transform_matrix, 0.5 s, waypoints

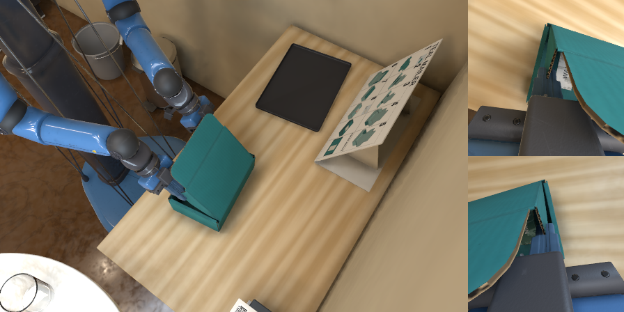R 472 -175 942, 60 -1 -80, -8 -100 -5, 2. L 476 35 941, 60 -1 -80, 6 -100 5, 2. Base. Camera 814 -454 1912, -24 41 -88, 90 44 -4
right matrix: 0.797 -0.082 0.599 0.472 -0.093 -0.996 -0.011 -0.175 0.597 -0.047 -0.801 0.942; gripper: 0.002
left matrix: 0.797 0.058 0.602 0.476 0.078 -0.997 -0.007 0.035 0.599 0.053 -0.799 0.941; gripper: 0.002
base: 0.000 0.000 0.000

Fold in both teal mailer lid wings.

right matrix: 0.743 -0.076 0.665 0.467 -0.095 -0.995 -0.008 -0.174 0.663 -0.057 -0.747 0.932; gripper: 0.003
left matrix: 0.744 0.051 0.667 0.471 0.080 -0.997 -0.013 0.034 0.664 0.063 -0.745 0.930; gripper: 0.003
